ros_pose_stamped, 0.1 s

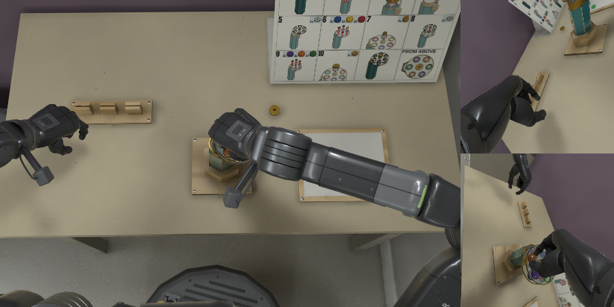R 420 52 213, 7 -2 -100, 45 89 2, 4, tips 16 34 124, 16 61 125, 7 45 63, -11 43 56, -22 42 51. L 379 385 128, 0 1 -100, -90 44 1, 13, tips 15 -27 125, 15 -67 125, 7 -44 74, -10 -40 66, -21 -39 60. Base. Camera 139 -16 1091, 30 7 -95, 25 -97 1
right_pose: {position: {x: 0.4204, y: 0.0523, z: 0.2134}, orientation: {x: 0.231, y: 0.972, z: -0.001, w: 0.039}}
right_gripper: {position: 0.0041}
right_thumb: {thumb_x: 0.0165, thumb_y: 0.0337, thumb_z: 0.1243}
right_index: {index_x: 0.0158, index_y: 0.0607, index_z: 0.1253}
right_middle: {middle_x: 0.0067, middle_y: 0.0451, middle_z: 0.0628}
right_ring: {ring_x: -0.0105, ring_y: 0.0428, ring_z: 0.0559}
right_little: {little_x: -0.0217, little_y: 0.0416, little_z: 0.0507}
left_pose: {position: {x: 0.3790, y: 0.3849, z: 0.1284}, orientation: {x: -0.528, y: 0.849, z: 0.005, w: 0.002}}
left_gripper: {position: 0.0130}
left_thumb: {thumb_x: 0.0153, thumb_y: -0.0272, thumb_z: 0.1246}
left_index: {index_x: 0.0154, index_y: -0.0665, index_z: 0.1251}
left_middle: {middle_x: 0.0066, middle_y: -0.0438, middle_z: 0.0742}
left_ring: {ring_x: -0.0098, ring_y: -0.0400, ring_z: 0.0661}
left_little: {little_x: -0.0209, little_y: -0.0387, little_z: 0.0599}
base: {forward: 0.0000, left: 0.0000, turn_left: 0.000}

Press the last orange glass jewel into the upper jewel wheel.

right_pose: {position: {x: 0.4202, y: 0.0522, z: 0.2145}, orientation: {x: 0.231, y: 0.972, z: -0.001, w: 0.039}}
right_gripper: {position: 0.0022}
right_thumb: {thumb_x: 0.0163, thumb_y: 0.0327, thumb_z: 0.1243}
right_index: {index_x: 0.0157, index_y: 0.0617, index_z: 0.1253}
right_ring: {ring_x: -0.0103, ring_y: 0.0427, ring_z: 0.0559}
right_little: {little_x: -0.0213, little_y: 0.0416, little_z: 0.0506}
left_gripper: {position: 0.0129}
left_index: {index_x: 0.0154, index_y: -0.0660, index_z: 0.1250}
left_middle: {middle_x: 0.0066, middle_y: -0.0439, middle_z: 0.0743}
left_ring: {ring_x: -0.0098, ring_y: -0.0401, ring_z: 0.0658}
left_little: {little_x: -0.0212, little_y: -0.0391, little_z: 0.0595}
